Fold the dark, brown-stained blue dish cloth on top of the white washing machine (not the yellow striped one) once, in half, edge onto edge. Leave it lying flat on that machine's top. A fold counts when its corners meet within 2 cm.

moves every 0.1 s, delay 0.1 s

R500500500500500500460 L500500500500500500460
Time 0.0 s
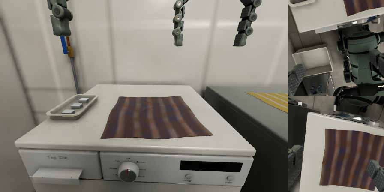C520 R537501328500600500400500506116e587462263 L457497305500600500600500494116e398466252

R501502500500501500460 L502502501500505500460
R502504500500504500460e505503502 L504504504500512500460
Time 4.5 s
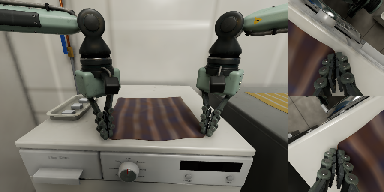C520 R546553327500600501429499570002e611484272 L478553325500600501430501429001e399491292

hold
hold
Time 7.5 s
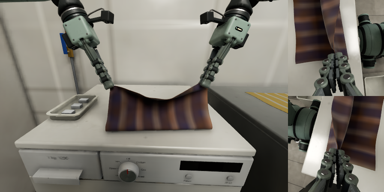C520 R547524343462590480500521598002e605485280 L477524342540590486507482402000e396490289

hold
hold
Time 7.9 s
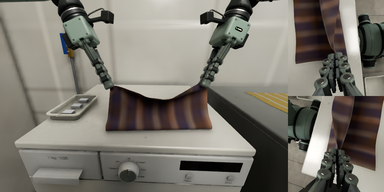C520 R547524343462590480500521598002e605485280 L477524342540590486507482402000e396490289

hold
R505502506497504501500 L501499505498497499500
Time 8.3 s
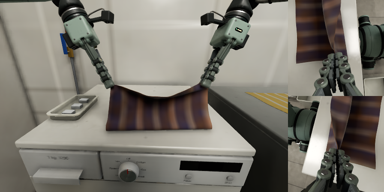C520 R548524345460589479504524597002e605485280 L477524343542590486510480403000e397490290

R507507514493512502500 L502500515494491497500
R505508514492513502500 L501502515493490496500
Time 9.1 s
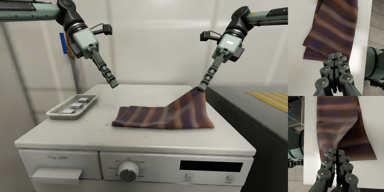C520 R551530355449582474529545584002e601491289 L478527353554582482532461414000e399494294

hold
L500500500
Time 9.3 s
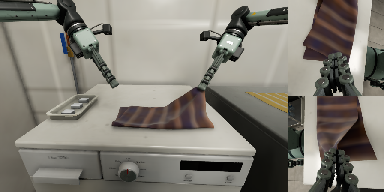C520 R551530355449582474529545584002e601491289 L478527354554582482532460414000e399494295

hold
L501501501500499501527
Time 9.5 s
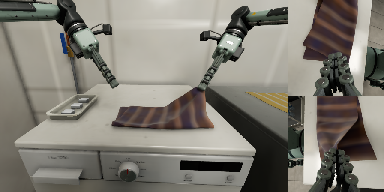C520 R551530355449582474529545585002e601491289 L478527354554582482532460414000e399494295

L503502504501496503500
L505503507503492505500
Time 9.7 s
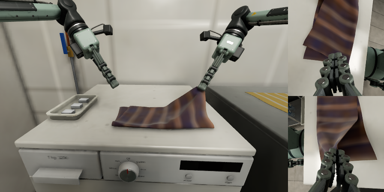C520 R551530355449582474529545585002e601491289 L478528354553583484535462415000e400493294

L507505508504490507500
L508507510505489508500e505494500
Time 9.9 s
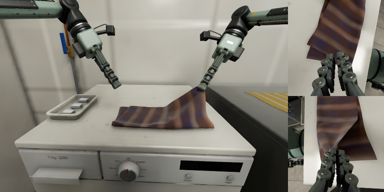C520 R551530355449582474529545585002e601491289 L479528356551585489541465416011e400492294

L509510512506487508500e504497501
L509512512506486508500e506494499
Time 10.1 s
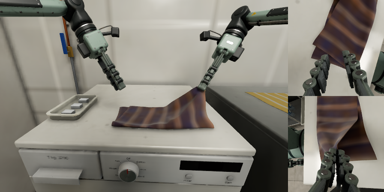C520 R551530355449582474529545585002e601491289 L482531359544590499553473420027e402490294

L509513512506486507500
L509514511507486507500
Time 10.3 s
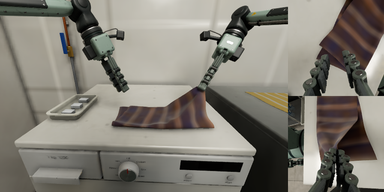C520 R551530355449582474529545585002e601491289 L484533361540591506561478424027e403489294

L508516510507486506500
L508517509507486505500e507494500
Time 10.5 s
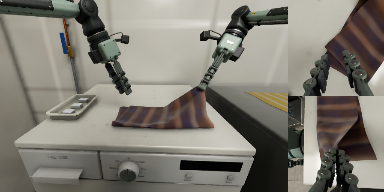C520 R551530355449582474529545585002e601491289 L485536363534593515570486430027e405486293

L506517508507487505500e503501504
L505516506507488504500e501506506
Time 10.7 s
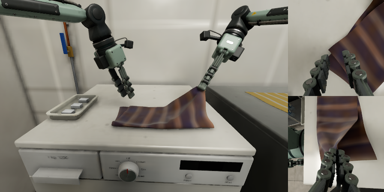C520 R551530355449582474529545585002e601491289 L487541366527593525579493439027e407485294

L505515504507490503500e500506505
L504515503505493501500e499507505
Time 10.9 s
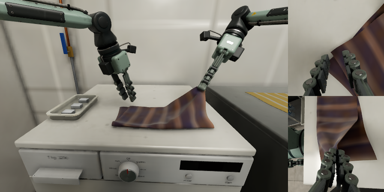C520 R551530355449582474529545585002e601491289 L488544367523592532584499445027e407487295

L502517502502496501500e499507505
L501517502
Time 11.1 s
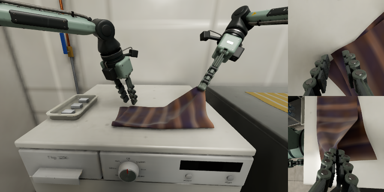C520 R551530355449582474529545585002e601491289 L489548367521591535586500448027e407488296

L501510501500500500500
L500503500
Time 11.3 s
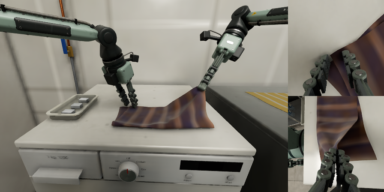C520 R551530355449582474529545585002e601491289 L489551367521592535586500448027e407489297

L499500500
hold
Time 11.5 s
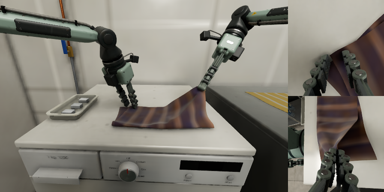C520 R551530355449582474529545585002e601491289 L489551367521591535586500448027e407489297

L500499501500499500500
L501497502501495499500e500501501
L501495504502491497500
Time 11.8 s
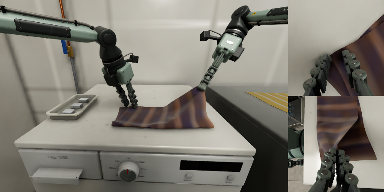C520 R551530355449582474529545585002e601491289 L489551368521591535586500449027e407489297

L501497505503489496500e499502501
L502499505503489496500e500504503
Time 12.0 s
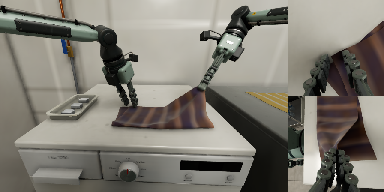C520 R551530355449582474529545585002e601491289 L489549369520590539590499457027e407489297

L502502504502491497500e500503503
L501503503501494498500e501502502
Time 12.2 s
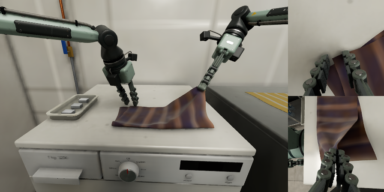C520 R551530355449582474529545585002e601491289 L490549370519589541593497463027e407490298

hold
hold
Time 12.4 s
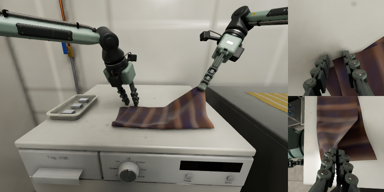C520 R551530355449582474529545585002e601491289 L490550370519588543594496467027e407490298

hold
L500500500
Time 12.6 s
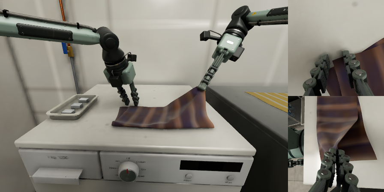C520 R551530355449582474529545585002e601491289 L490550370519588543595496468027e407490298

L500504500
L500508500
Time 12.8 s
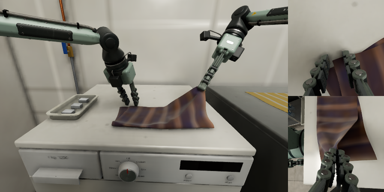C520 R551530355449582474529545585002e601491289 L490551370519588543595496468027e407491298

L500509500
L499510500
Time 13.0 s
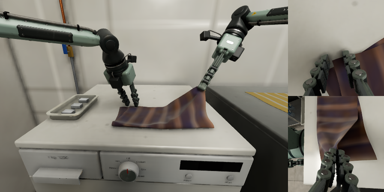C520 R551530355449582474529545585002e601491289 L490551371519588544595496468027e407491298

hold
L500509500499500501493
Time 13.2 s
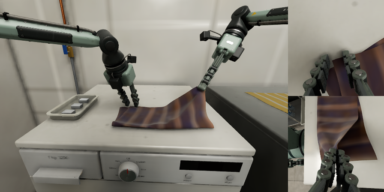C520 R551530355449582474529545585002e601491289 L490551371519588544594496468027e407491298

L500508500
hold
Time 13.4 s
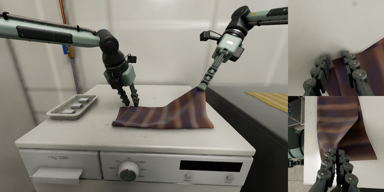C520 R551530355449582474529545585002e601491289 L490551371519588545595496468027e407491298

L500507500
hold
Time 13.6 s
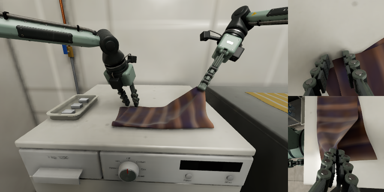C520 R551530355449582474529545585002e601491289 L490551371519588544595496468025e407491298

L500506500
L500506500499500500490
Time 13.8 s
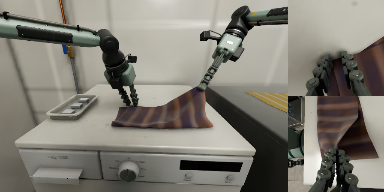C520 R551530355449582474529545585002e601491289 L490551370519588544595496468020e407491298

L500506500499500501490
L501506500499500501492
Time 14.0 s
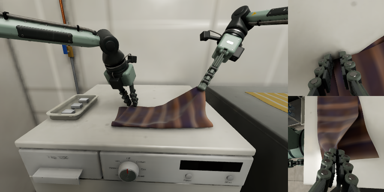C520 R551530355449582474529545585002e601491289 L491551370520588544594495467011e407491298

L502505499499499501495
L502505499
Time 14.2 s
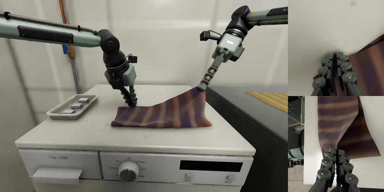C520 R551530355449582474529545585002e601491289 L491551370519588544595495468002e407491298

L504505499
L505506498
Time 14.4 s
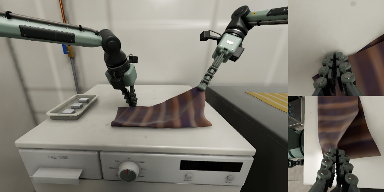C520 R551530355449582474529545585002e601491289 L492551370519588544595496468002e408490299

L504506499
L503506499
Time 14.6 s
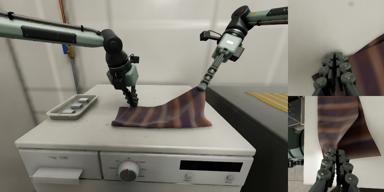C520 R551530355449582474529545585002e601491289 L493551370518588544595496468002e408491299

hold
hold
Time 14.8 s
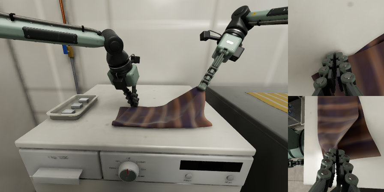C520 R551530355449582474529545585002e601491289 L493551370518588544595496468002e409491300

hold
Le495515507
R500500500500499500500 L500502499
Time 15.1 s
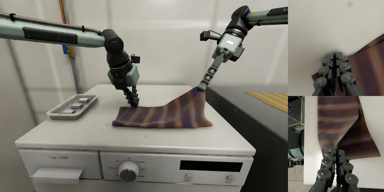C520 R551530355449582474529545585002e601491289 L493551370518588544595496468002e408494301

R500498499502498500500 L499495499499501501500
R501496497504496499500 L498485497
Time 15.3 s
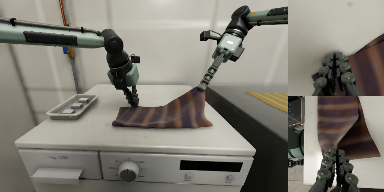C520 R551530355449582474528544585002e602491288 L493551369518588543595496468002e408494301

R501494496505495499500 L497477495e498494495
R500494496505494499500 L495473492e495494493
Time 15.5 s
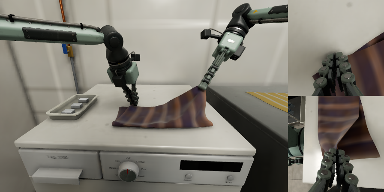C520 R552529354451583475525541588002e602490287 L492547368518588543595497467002e407493300

R501495496505493499500 L493473489499500499500
R501494495505492499500 L491472485
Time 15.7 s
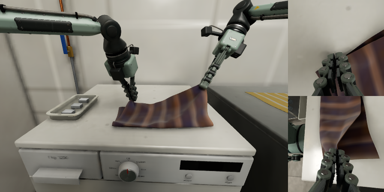C520 R552528353452585476521537590002e602489286 L491541366518588543594496467002e405491297

R501493495505492499500 L490472481499500498500
R501493495506492499500 L492472478499501498500
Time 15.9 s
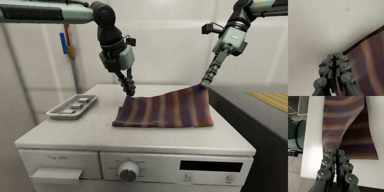C520 R552527352454586477517534592002e602489286 L490536364519588543594495468002e404490296

R501493495506492499500 L494475475499501499500
R501493494506492498500 L497479474498500499500e491496489
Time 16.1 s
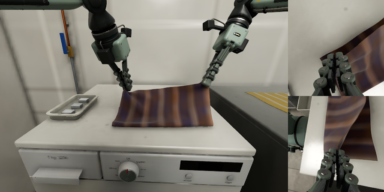C520 R552525351457588478510529595002e603487284 L487529357521588542594493467002e400488290

R501493495506492498500 L498483474497500499500
R501494496505492498500 L498487475497501499500
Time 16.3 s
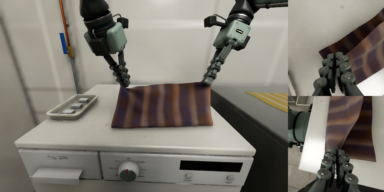C520 R552523350459589479506525597002e603487284 L487525353522588541594492467002e399488290

R501495496504493499500 L499490477498501499500
R500496497503495499500 L499494484498500500500
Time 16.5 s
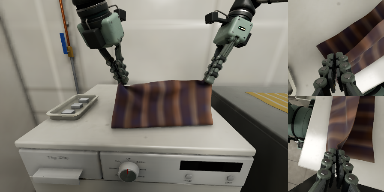C520 R553522349462590481499521598002e603486282 L486521346523589539594491466002e397486286

R500498499501498500500 L499498492
hold
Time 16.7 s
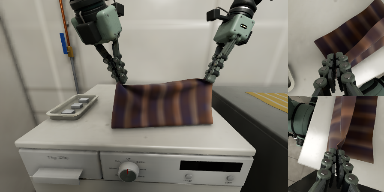C520 R553521348463591481497519598002e604485282 L486520343523589538594490466002e396486286

R500501500
hold
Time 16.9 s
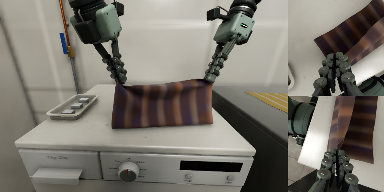C520 R553521348463591481496519598002e603485282 L486520343523590538594490467002e396486285

hold
hold
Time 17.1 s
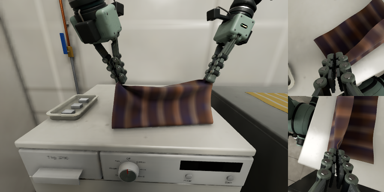C520 R553521348463591481496519598002e604486282 L486520343523590538594490467002e396486285

hold
hold
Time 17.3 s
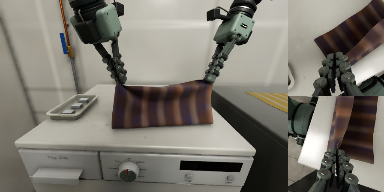C520 R553521348463591481496519598002e604486282 L486520343523590538594490467002e396486285

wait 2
R500501501 L500500501
R500505506497504501500 L499503505
